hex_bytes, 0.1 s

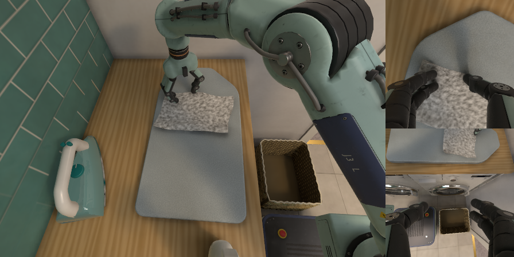R 364 446 307, -40 91 12, 17 -5 98, 95, tips 0 -60 177, 15 58 179, -15 58 178. L -62 561 492, -1 100 0, 92 1 40, 56, tips 0 41 177, 15 -38 177, -15 -37 178. Camera 604, -4 86 51, 100 5 0

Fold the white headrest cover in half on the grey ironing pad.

8008008008008008005F48008008008008008008008008008037F87FF80080080091780080E8038007E77FF8007DA7FE
